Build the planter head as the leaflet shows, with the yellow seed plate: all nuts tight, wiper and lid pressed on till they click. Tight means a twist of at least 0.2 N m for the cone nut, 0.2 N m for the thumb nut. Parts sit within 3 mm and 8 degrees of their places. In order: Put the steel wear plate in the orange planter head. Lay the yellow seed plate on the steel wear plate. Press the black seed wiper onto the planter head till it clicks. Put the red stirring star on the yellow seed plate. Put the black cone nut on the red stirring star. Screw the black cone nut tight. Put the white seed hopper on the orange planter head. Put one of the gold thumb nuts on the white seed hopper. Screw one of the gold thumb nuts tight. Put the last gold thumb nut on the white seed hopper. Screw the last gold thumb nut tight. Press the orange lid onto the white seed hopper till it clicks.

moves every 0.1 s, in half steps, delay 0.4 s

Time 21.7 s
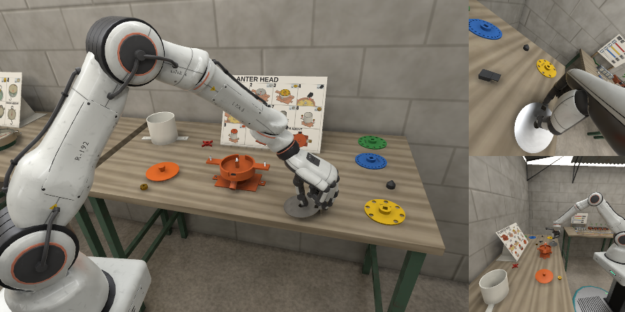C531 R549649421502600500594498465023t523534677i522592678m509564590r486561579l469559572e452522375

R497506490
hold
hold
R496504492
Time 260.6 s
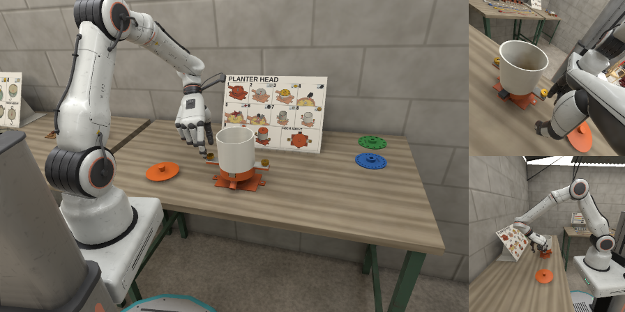C531 R466630487517599497484499401045t520521676i519613676m509562605r486557594l470555584e422514440

R519500481i502507500
R510500478i500510501
R502500475t502500500i499511501
R494500475i498513501
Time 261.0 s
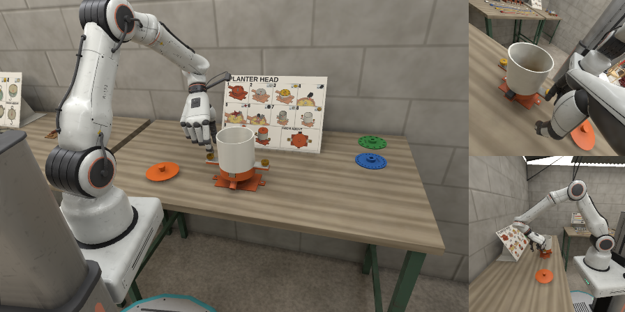C531 R471630487517599497484500401039t520521676i523601676m509562605r486557594l470555584e424516441

R485500476i498516501
R478500479i497518501
R472502484i497517501
R475500491i497507500
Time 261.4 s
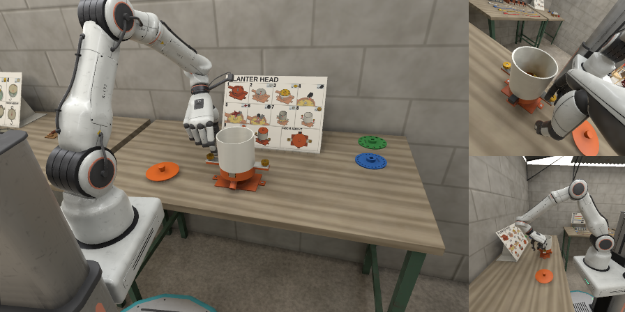C531 R474630484518598498486500401039t521521676i525601675m509562605r486557594l470555584e424514439

Ri497498500
Ri499493500
R501500498t499500500i500492500
Rt498500500i501493500
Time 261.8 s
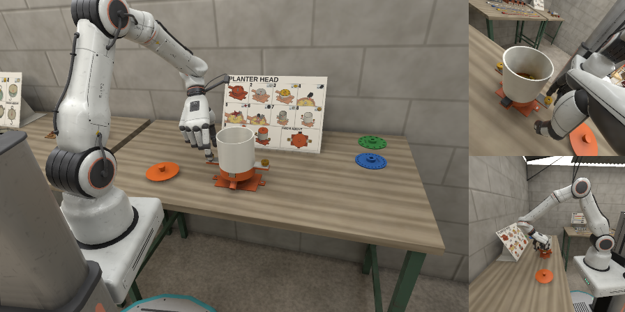C531 R470630481518598498486500401049t522521676i522620676m509562605r486557594l470555584e423512436

R497500501i501493500
R490498505i501493500
R486498510i500492500
R486498514i500492499
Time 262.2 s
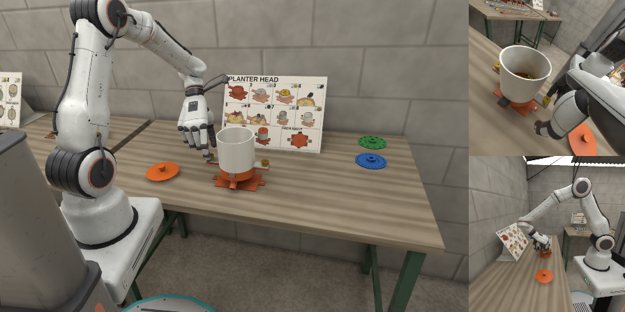C531 R469630480517598497486500401047t521521676i521617676m509562605r486557594l470555584e422512436

R491500520i501491499
R498500523i501490499
R507498522i502490499
R515498518i502490500
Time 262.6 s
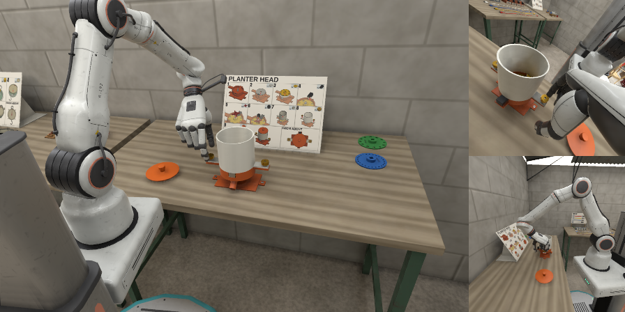C531 R467630481517598497486500401047t520520676i521616677m509562605r486557594l470555584e422512436

R521498514i503492500
R523498506
R527500501
R528500493t501500500i503502501
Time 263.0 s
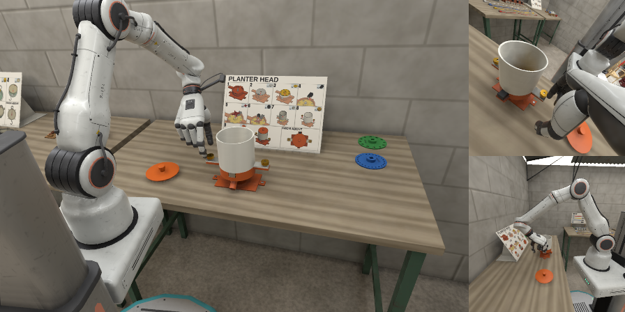C531 R466630485517598497485499401045t520520676i520613676m509562605r486557594l470555584e422514439

R520500486i501506501
R515500482t501500500i500508501
R510500478i500511501
R502500475i499513501
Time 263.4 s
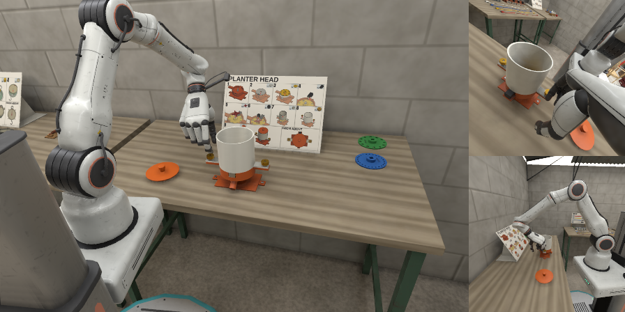C531 R470630488517599497485500401040t520521676i522602675m509562605r486557594l470555584e424515441

R492500474i498515501
R485500476i497517501
R478502479i496519501
R472502484i496518500
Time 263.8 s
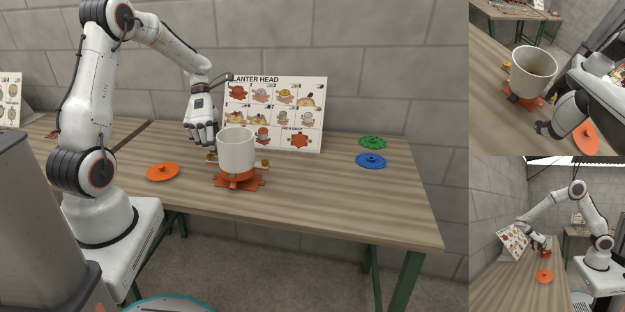C531 R473630485517598498486500401039t521521676i524602676m509562605r486557594l470555584e425515440

R472500494i496507499
R478498501i499496500
R483498507i500491500
R485498512t499500499i501491500
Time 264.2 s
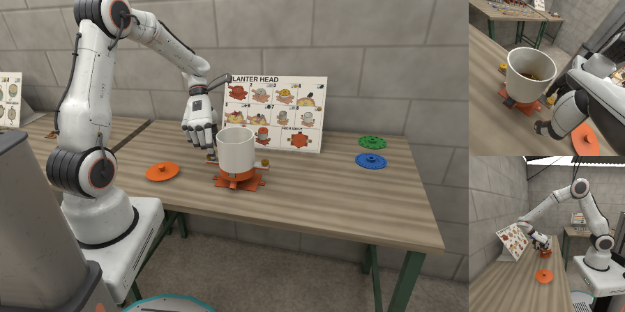C531 R471630481517598497487500401048t521521676i522619677m509562605r486557594l470555584e423513437

R485500512t498500500
R482500509i502493500
R486498497t499500500
R497498480
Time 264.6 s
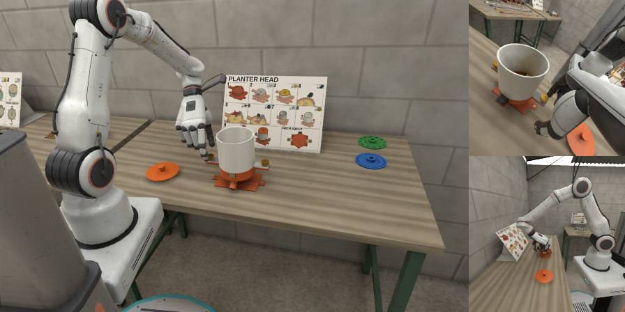C531 R467630482518598497486500401048t521521676i520618676m509562605r486557594l470555584e421512437

R511500468i499501500
R532500469
R545498482t501500500
R545498503t502500500
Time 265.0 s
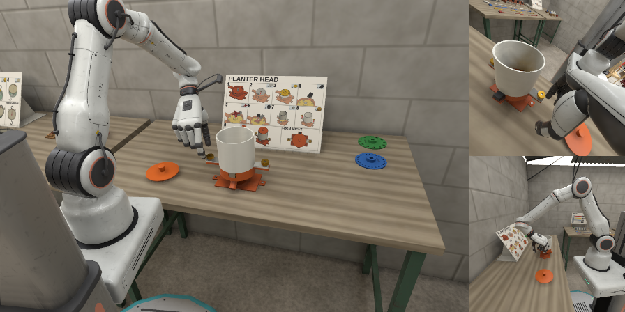C531 R464630483518598497486500401044t519521675i522611676m509562605r486557594l470555584e420512437

R536498517
R520500522
R502500518
R487498506
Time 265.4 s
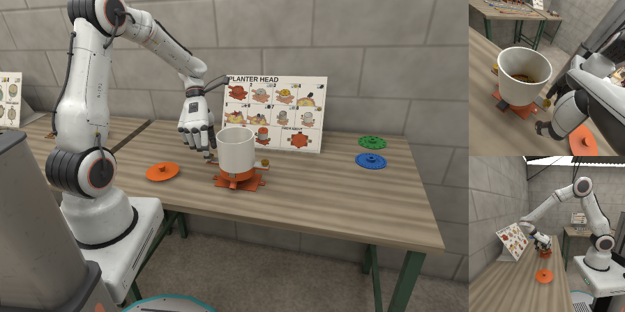C531 R471630478517599498486500401044t520521675i521612676m509562605r486557594l470555584e422511434

R480498495
R478498490
R476498489
R476498496
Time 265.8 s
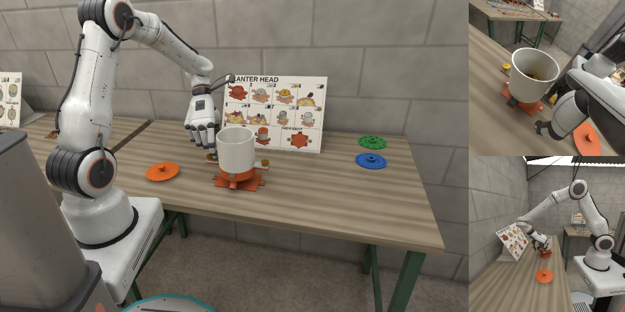C531 R474630482517598497486499401045t521521675i521613676m509562605r486557594l470555584e425514438

R477498500i498495500
R477498505i499493500
R481498510
R484498516i500492499
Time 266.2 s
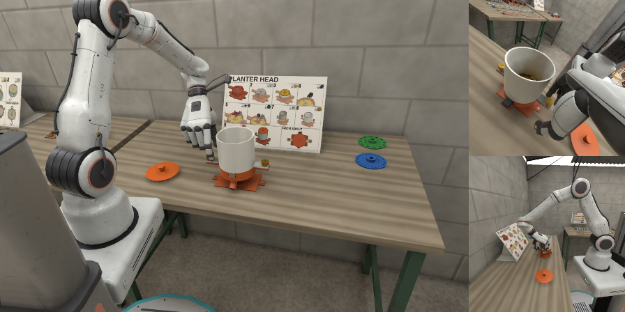C531 R471630480518598497487500401047t521521675i522616677m509562605r486557594l470555584e423513437

R486500516t499500500i501491499
R483500511i502491499
R486498497i502492499
R495498477i501498500
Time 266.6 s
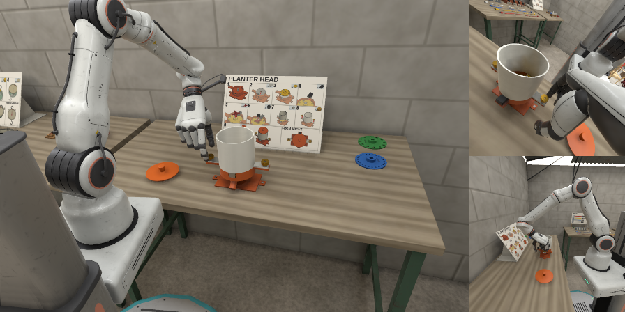C531 R467630482517598497486500401047t521521675i520616677m509562605r486557594l470555584e421512437

R511498468i500504501
R532498469t501500500i500505501
R545498482i500504500
R545498503
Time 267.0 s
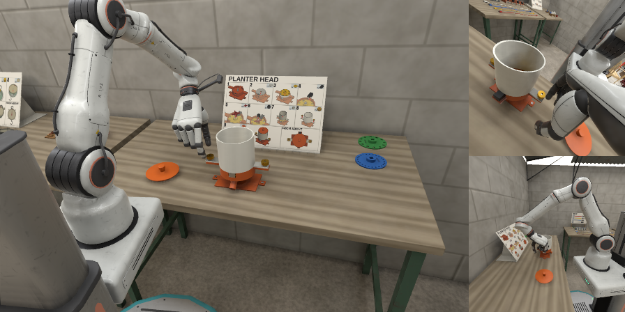C531 R464630483518598497486500401042t520521675i522606675m509562605r486557594l470555584e421513438

R536500517
R518500521
R500500517
R487498506
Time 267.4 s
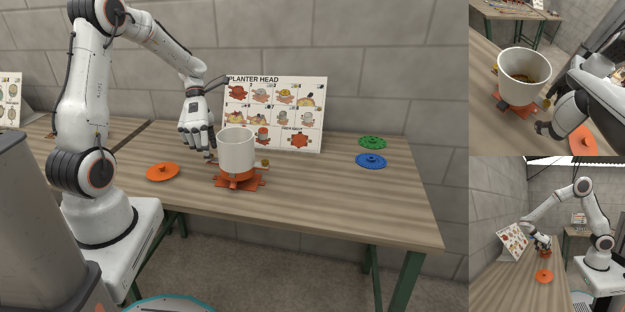C531 R471630478517599498486500401044t521521675i522612676m509562605r486557594l470555584e422511434

R482498496
R480498491
R476500489i497498500
R474498495
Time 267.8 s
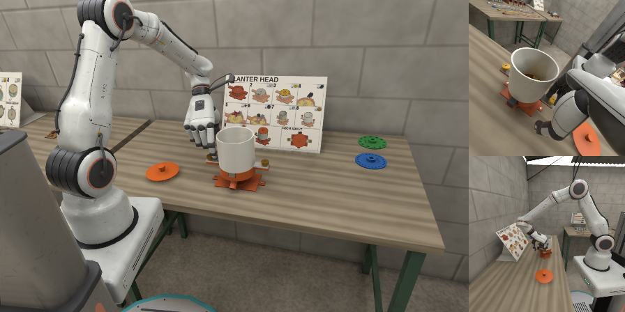C531 R474630482517598497486499401045t521521675i522613676m509562605r486557594l470555584e425514438

R477498500i497495500
R479498505
R481498510i500492500
R484498516i501492500
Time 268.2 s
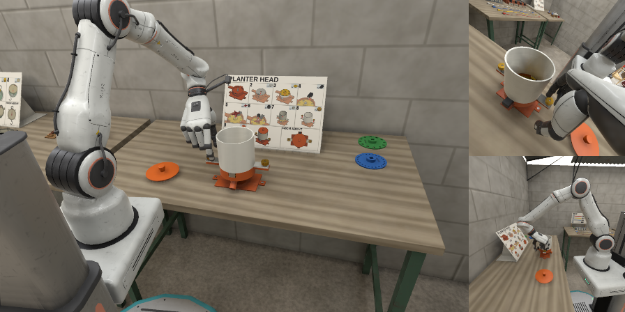C531 R471630480518598497487500401047t521521675i522616676m509562605r486557594l470555584e423513437

R485498514t499500500i501492500
R482500509i501492499
R486500497i502494499
R493498476i501500500
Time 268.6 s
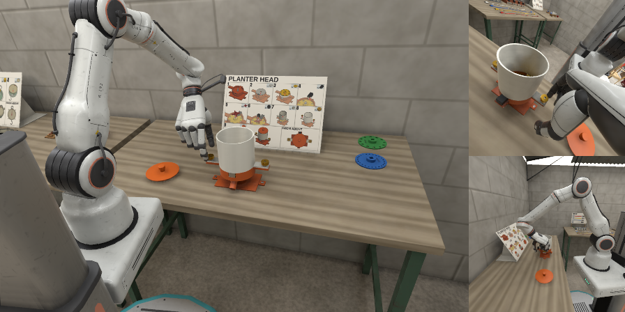C531 R467630481517598497486500401047t521521675i519616677m509562605r486557594l470555584e421512437

R508496458i500504500
R525492447t501500500i500505500
R529488453i500503500
R518486474
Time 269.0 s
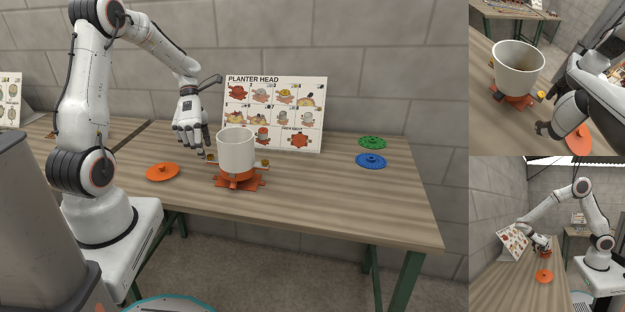C531 R463630483518598497486500401042t520521675i521607676m509562605r486557594l470555584e420512437

R505488493
hold
R498498499
hold
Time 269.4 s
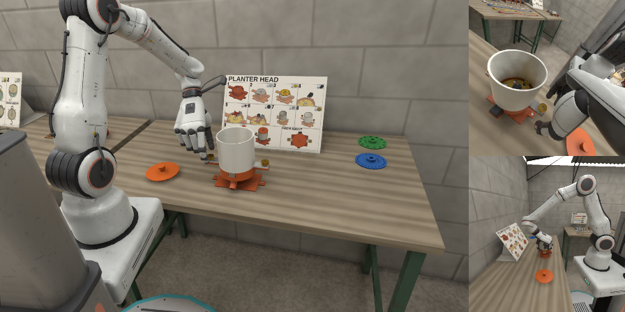C531 R468629473517599498486501401045t521521675i521612676m509562605r486557594l470555584e420509431

hold
Rt500499500i500502501m499500501
Rt500492502i502510503m499501513
Rt500480503i506519504m498512542
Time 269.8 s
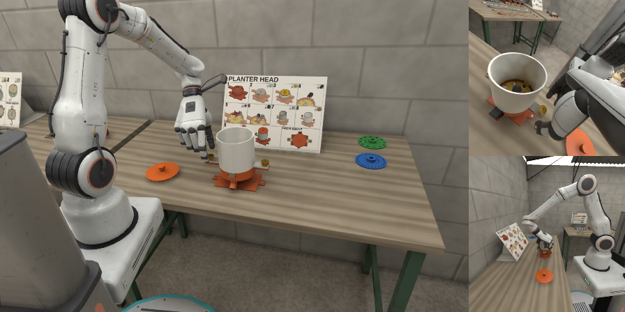C531 R468628473517598497486500401045t521521675i521612676m509562605r486557594l470555584e420509430

Rt500474501i508527501m499551564
Rt500475498i508523498m501580552
Rt500484497i507514497m502568524
Rm502535503
Rm501511499
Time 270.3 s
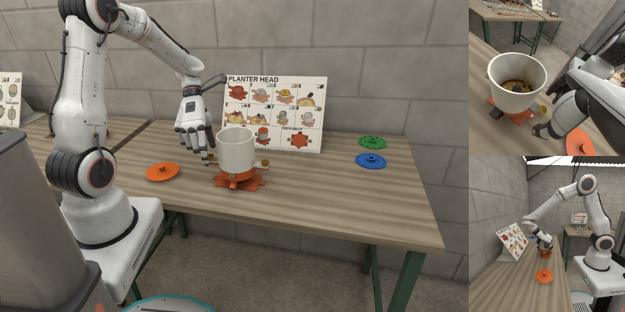C531 R468628473517598497486500401062t521510678i524625680m508563626r486557594l470555584e420509430

hold
hold
hold
hold
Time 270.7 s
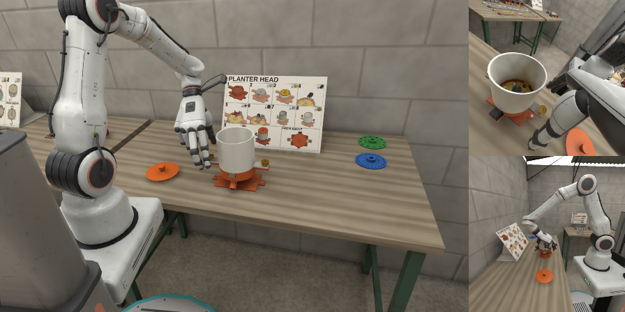C531 R468628473517598497486500401136t521485675i534649677m509647678r486557594l470555584e420509430

R504500499496500511500t500506501i500499500m500498500
R506502500493500519500t500512501i500493501m500492500
R506504500495500515500t500515501i500489501m500487500
R501504498t500513500i500487500m500487500
R499502497t500513500i500489500m500487500
R499502497t500514500i500489500m500487500
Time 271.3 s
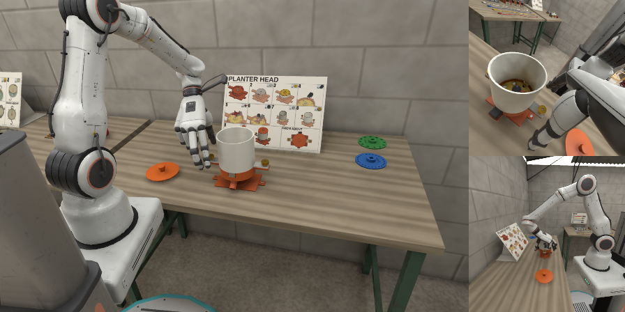C531 R468628473516599497486499401136t521485675i534649677m509649678r486557594l470555584e421509431

R501502498t500515500i500488500m500488500
R501504498t500513500i500488500m500488500
R501502498500490500500t500510500i500488500m500488500
R499502497500478500500t500509500i500488500m500488500
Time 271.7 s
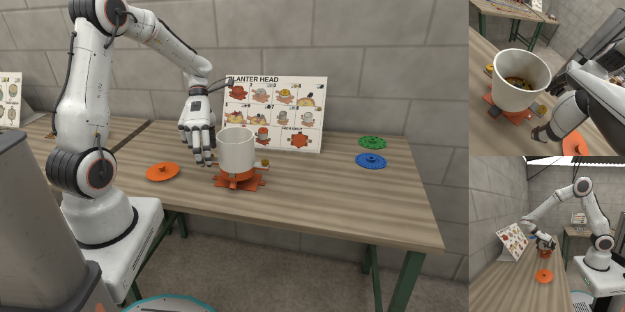C531 R468629473507600494486495401105t521505676i534632678m509631677r486557594l470555584e423511433

R498502499500472500500t500508500i500488500m500488500
R499502497500472500500t500508500i500488500m500489500
R501500498501472498500t500508500i500488500m500489500
R499498497501474498500t500509500i500494500m500496500
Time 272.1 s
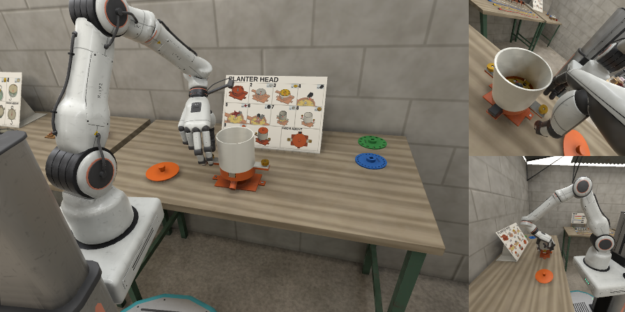C531 R468630473508600494489495401072t521522677i534616678m509615678r486557594l470555584e423511433

R499498497500484500500t500502500i500495500m500496500
Rt500503500i500496500m500497500
Ri500498500m500498500r500500499
Rt501511498i499495499m500495499r500500496l500501497
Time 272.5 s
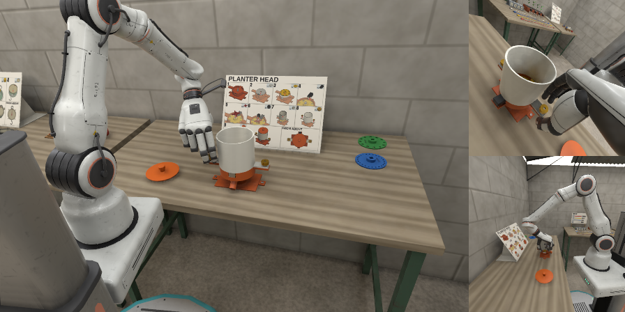C531 R468630473509600496510495401046t521532677i534600678m509599678r486557594l470555584e420509431

Rt500503500i500495500m500496500r499500500l500500501
Rt500503500m500496500r500500501l500500501
Rt499501501i501496500m500496501r500500502
Rt499503500i500495500m500496500
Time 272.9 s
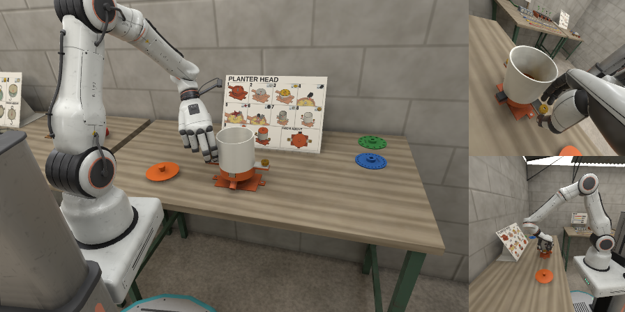C531 R468630473509600497518495402036t521537677i534594678m509595678r486557594l470555584e419508429

Rt500504500i500495500m500495500
Rt500499500i500495500m500495500
Rt500499500i500495500m500495500
R501500498500502500500i500499500m500495500
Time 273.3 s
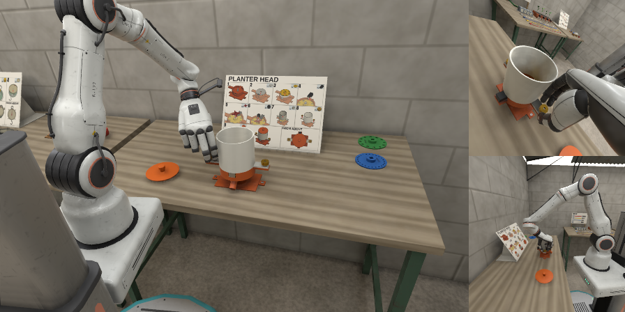C531 R468630473509600497517495402025t522543676i534589678m509590678r486557594l470556584e419508429

R500500500500514500500t500507499i499497499m500498499r500500499
R499500502500528500500t502519495i498492497m499493496r500500496l500500497
R499500502500536500500t503529491i497486495m499488494l501501496
R500498500500536500500t504529490i497485494m499486493r500500496
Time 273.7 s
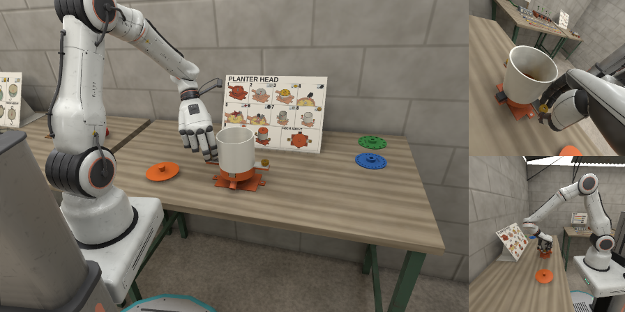C531 R468630473509600497517495402019t521543677i534583678m509584678r486557594l470556584e419508429

R499498497502534501500t504529490i497484494m499485493r500500496l501501496
R499498497502534501500r500500496
R499498497500534500500r500501496l500501497
R500498500500536500500r500501496l500501497
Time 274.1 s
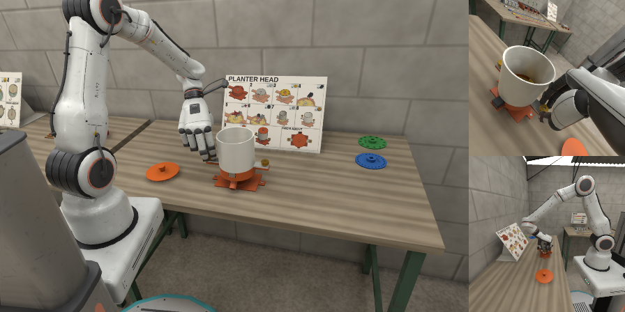C531 R468630473509600495503495400015t521546676i534583678m509583678r486557591l470556582e422510432

R500498500500536500500
R499498497502534501500r499501496l500501497
R499498497502534501500t505526491i497486495m500487494l500501497
R501498498500534500500t504520494i498489497m500490496r499501497
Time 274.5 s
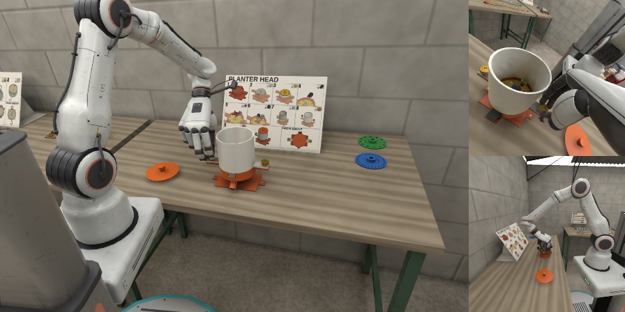C531 R468630473507600493477495403014t520547676i534582678m508582677r486557586l470557578e426512435

R500498500500534500500t505523492i497488496m500489495r500502498l500501499
R498498499502536501500t505520493i498490496m499489495
R498498499502536501500r500502499
R500498500502532501500t506521494
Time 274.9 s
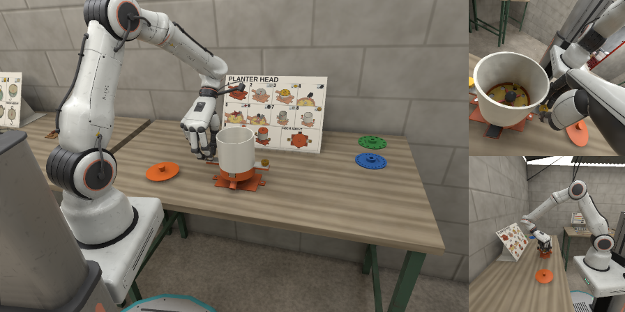C531 R468630473505600492449496414014t520547676i534581678m509582677r486558581l469559573e430514435

R498498499500520500500t507522493i497489496
Rt508525492i496487495m500488494
R499498497t508528491i496486495m500487494
Rt508529490i496485494m499486494
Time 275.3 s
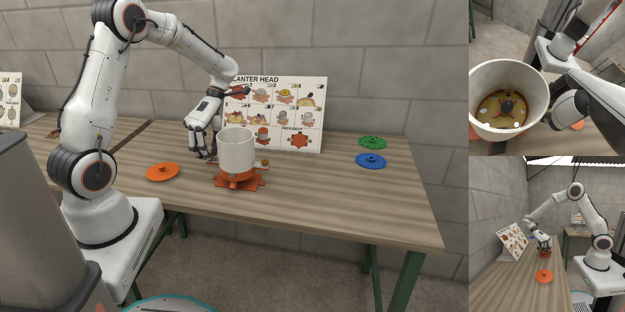C531 R468630473503599490428495431014t519546676i535581678m509582677r486560579l469560572e434515435

Rt506522493i497488496m499489496
Rt502507498i499496498m500496498
Rt500499500i500501500m501501500
Rt500499500m500501500
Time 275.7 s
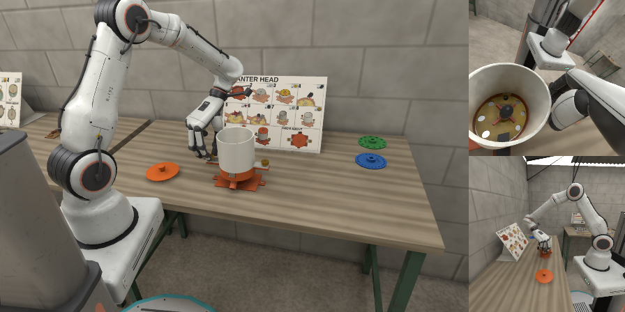C531 R469630473502599490422495437013t518547676i534581678m508582677r486561579l469560572e435515434

Rt501499500i500502500m500502500
Rt501498500i500502500m500502500
Rt501495500i500507500m500507500r500499502l500499502
Rt502493500i499510500m500510500l500500504
Rt502496500m500507500r500498508l501498505
Rt502500500i499503500r500498506l501497508
